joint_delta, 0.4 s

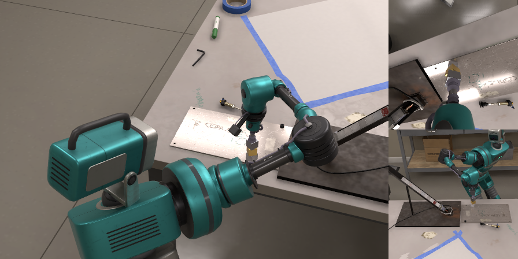R joints 68 118 -48 105 -70 79 -137, 282 -467 76, 0 0 -100, 77 64 0, 40. Torso joints 354. Camera -880 264 1333, 68 -32 -66, -44 -90 -2

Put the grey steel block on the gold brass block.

R498510537492517536497500
